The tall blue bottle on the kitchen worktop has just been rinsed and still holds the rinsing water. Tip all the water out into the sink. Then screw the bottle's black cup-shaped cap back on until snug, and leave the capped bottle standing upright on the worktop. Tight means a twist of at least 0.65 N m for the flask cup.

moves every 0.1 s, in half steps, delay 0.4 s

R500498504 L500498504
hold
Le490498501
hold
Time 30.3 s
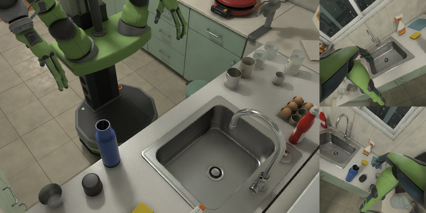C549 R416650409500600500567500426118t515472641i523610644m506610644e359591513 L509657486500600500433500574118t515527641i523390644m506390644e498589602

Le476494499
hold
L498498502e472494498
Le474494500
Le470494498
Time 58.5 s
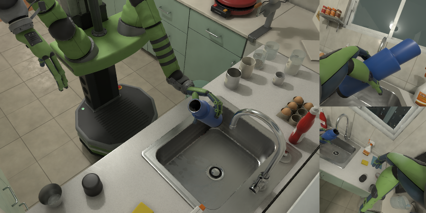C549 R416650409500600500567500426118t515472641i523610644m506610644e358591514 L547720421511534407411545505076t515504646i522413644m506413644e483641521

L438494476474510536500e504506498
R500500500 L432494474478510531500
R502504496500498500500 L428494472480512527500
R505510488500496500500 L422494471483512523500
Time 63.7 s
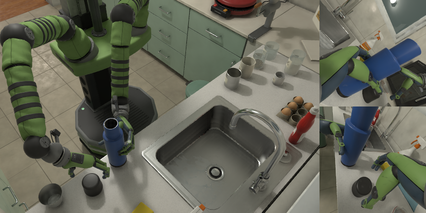C549 R436734366500600500600500504102t515483643i523599644m506599644e382639442 L454731394454501411411500546075t515503646i523413644m506412644e462660513

R500550502t499501502i500498500m500498500 L500506504
R500548504t499503502m500499500 L500506502
R500544504t500508503i500495500m500498500 L498504502
R500538504t500501501i500497500m500497500 L500504502
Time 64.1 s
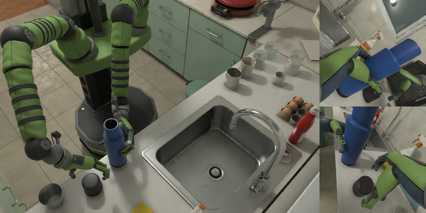C549 R436739366500600500600500504098t516485643i523598644m506598644e382641441 L454732394454501411411500546075t515503646i523413644m506412644e462661513

R500530504t500502501m500499500 L500502502
R498520502t500510503i500493500m500496500
R500512504t500501497i500499500m500498500 L500498502
R500506502t500504501i500495500m500497500
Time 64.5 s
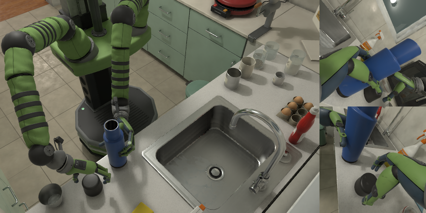C549 R436747366500600501600500504090t515489645i523594644m506595644e382645439 L454734394454501411411500546075t515503646i523413644m506412644e462662513

Rt500497496i500503500m501500500
Rm501500500
Rm500501500
hold
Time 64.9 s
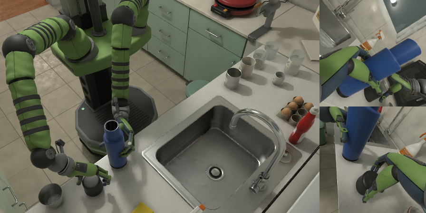C549 R436750366500600500600500504085t515491645i523590644m506592644e382647438 L454734394454501411411500546075t515503646i523413644m506412644e462662513

hold
Rt500505501i500495500m500495500
hold
Rt500499500i500499500m500495500
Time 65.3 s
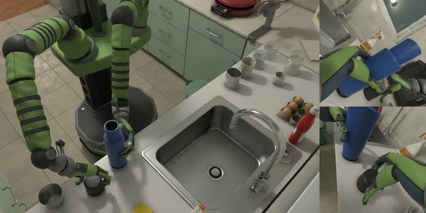C549 R436750366500600500600500504088t515489643i523592644m506593644e382647438 L454734394454501411411500546075t515503646i523413644m506412644e462662513

Rt500510503i499493500
Rt501525506i499483499m500492499
Rt501539506i498475497m500488498
Rt501536504m500487497
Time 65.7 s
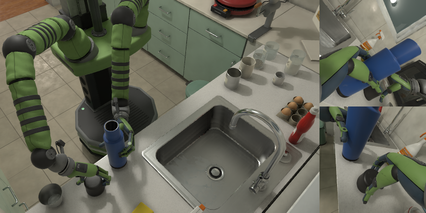C549 R436750366500600500600500504085t515491643i523591644m506590644e382647438 L454734394454501411411500546075t515503646i523413644m506412644e462662513

Rt501532503i498474496m500486497
Rt502530502m500485497
hold
hold
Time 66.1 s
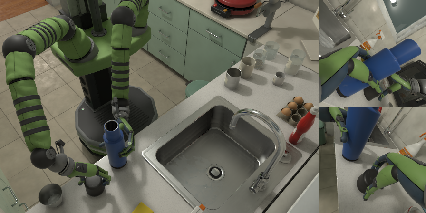C549 R436750366500600500600500504076t514499647i523590644m506590644e382647438 L454734394454501411411500546075t515503646i523413644m506412644e462662513

R498496504 Lt502475503
R498490504
R498480502
R500466502498498500500
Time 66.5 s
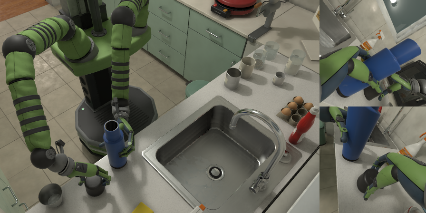C549 R436750366500600500600500504077t514499646i523590644m506590644e382647438 L454734394454501411411500546075t515503646i523413644m506412644e462662513

R502452502498496500500t503529503 L500496504
R502440502500494500500
R502426502500490500500
R500416502500488500500
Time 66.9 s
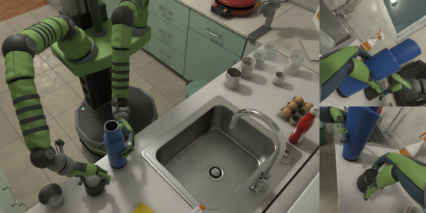C549 R436748366500600500600500504077t514499646i523590644m506590644e382646439 L454734394454501411411500546076t515504646i523413644m506413644e462662513

R500406502500484500500
R502398502500480500500
R502394500500478500500
R502392502500474500500
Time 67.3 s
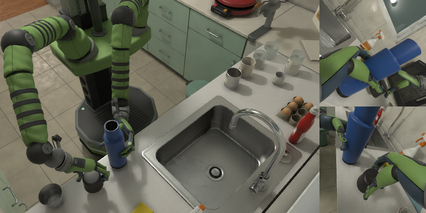C549 R436738366500600500600500508076t515500647i523590644m506590644e382642441 L454734394454501411411500546076t515504646i523413644m506413644e462662513

R500390504500472500500
R500388508500470500500
R502388508500470500500
R507388510502468500500
